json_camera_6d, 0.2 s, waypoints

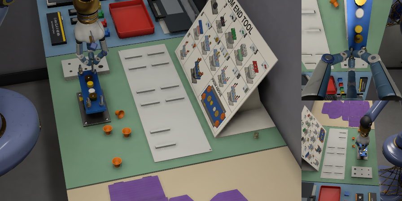R -179 -125 1529, 0 72 69, -96 -20 20, 8, tips 0 -12 147, 10 5 147, -13 7 146. Base. Camera 1092, 0 -73 -69
{"arm": {"position": [-0.179, -0.125, 1.529], "rotation": [-0.284, 0.660, -0.695, -0.959, -0.198, 0.204], "gripper": 0.008, "thumb": [0.000, -0.012, 0.147], "index": [0.010, 0.005, 0.147], "middle": [-0.013, 0.007, 0.146]}, "base": [0.000, 0.000, 0.000]}

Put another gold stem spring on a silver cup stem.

{"arm": {"position": [-0.179, -0.119, 1.535], "rotation": [-0.285, 0.660, -0.695, -0.958, -0.192, 0.211], "gripper": 0.000, "thumb": [0.000, -0.009, 0.145], "index": [0.006, 0.004, 0.145], "middle": [-0.009, 0.004, 0.144]}, "base": [0.000, 0.000, 0.000]}
